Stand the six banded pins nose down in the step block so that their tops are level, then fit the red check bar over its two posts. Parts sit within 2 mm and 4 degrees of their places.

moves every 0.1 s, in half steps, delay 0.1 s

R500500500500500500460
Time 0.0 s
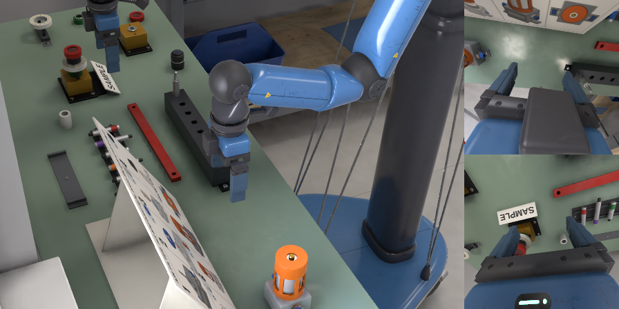C541 R431754626500600500536500407094e503704659 L502754524500600500464500593094e566719565

R501500504498488500460
R502502512496470501460
R501504520494450501500
R500506528492432501500
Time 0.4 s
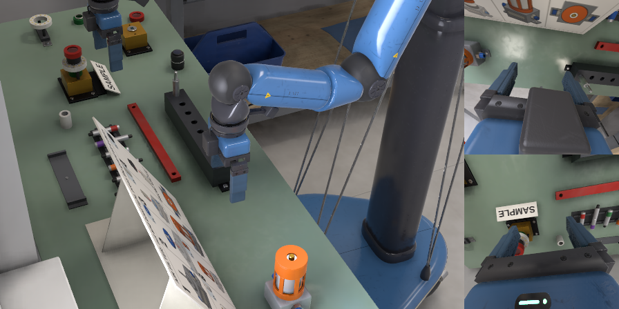C541 R431754627500600498551498414087e504705660 L501754524500600500464500593094e566719565

R501508532492424503460
R501508532490420503460
R503508532490420503467
R503506532491420505500
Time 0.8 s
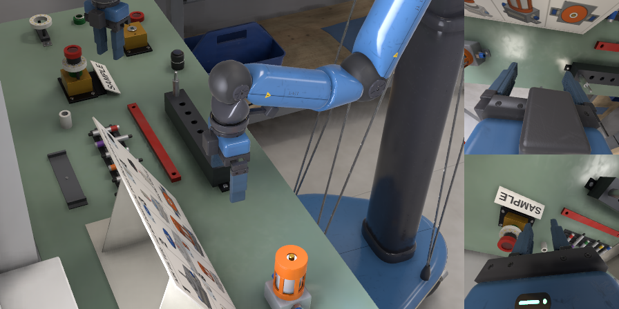C541 R432756635501600490593495463022e506708666 L501754524500600500464500593094e566719565

R505506534490418503500
R506506538492418503500
R506506538494418501500
R508506539496418499500
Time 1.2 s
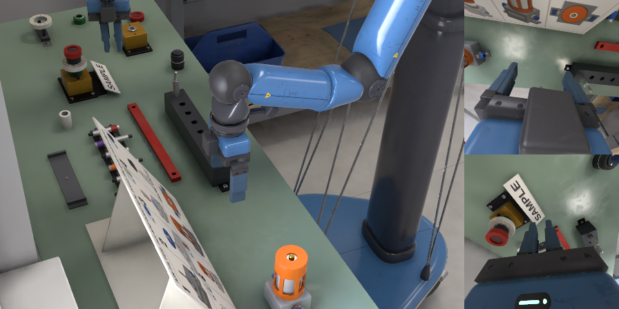C541 R433757643507599486597497525018e506709671 L502754524500600500464500593094e566719565

R510502541496420499500
R512502541495420497500
R512500541495418495500
R514498540493420493500
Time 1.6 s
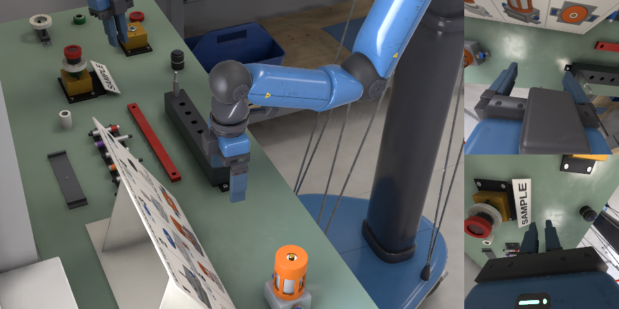C541 R435758652517598490564497577018e503707673 L501754524500600500464500593094e566719565

R511498535491430493500
R510498527491446493500
R506498515495466497500
hold
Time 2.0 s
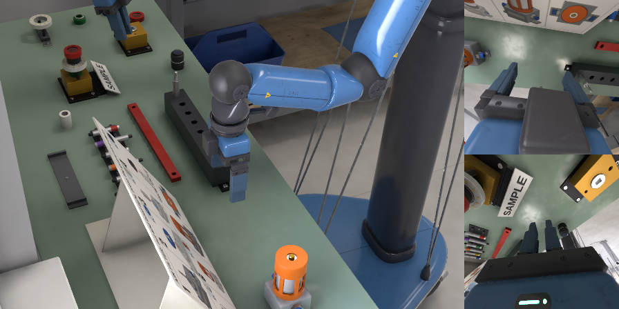C541 R437758658525597493530500595018e502706675 L501754524500600500464500593094e566719565

R500500500500498500500
hold
hold
B500499503
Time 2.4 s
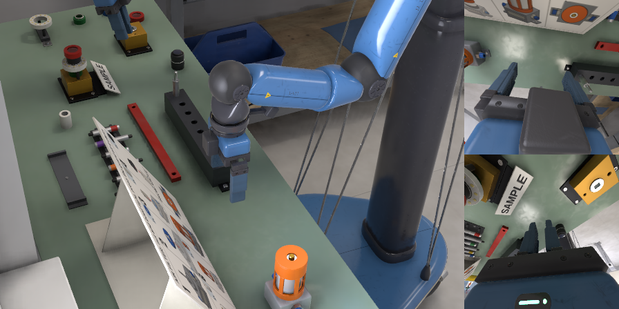C541 R437758658525597493527500596018e501706675 L502754524500600500464500593094e566719565

B501495512
B501489525
R500500502 B502484536
B503480546
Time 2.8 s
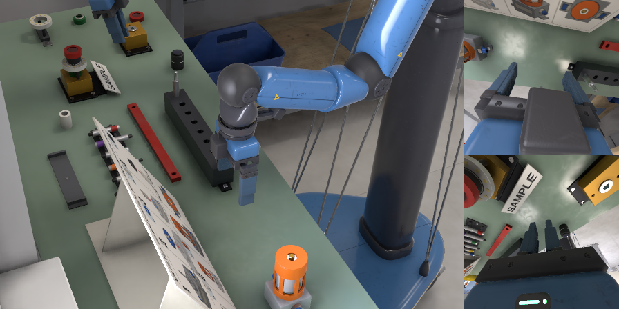C541 R435758652525597495522500598018e499706673 L507754522500600500459500591094e568719566

B504476556
B504473564
B504470570
B505469574
